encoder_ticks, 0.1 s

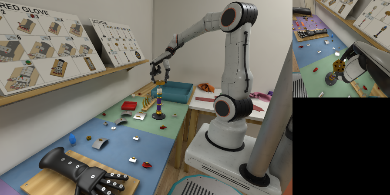R joints 32 4 102 10 98 -110, 490 -92 1046, -19 20 -96, 71 70 0, 33, tips 21 28 176, 21 102 178, 9 63 89, -14 60 80, -31 59 72. Torso joints 430. Base. Camera 39 668 1281, 55 -75 -37, -81 -59 0
2415,2098,3209,2163,3167,791,33,21,28,176,21,102,178,9,63,89,-14,60,80,-31,59,72,430,0,0,2048

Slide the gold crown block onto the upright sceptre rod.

2415,2099,3215,2167,3159,789,18,22,46,174,23,85,174,9,63,89,-14,61,79,-30,59,72,430,0,0,2048
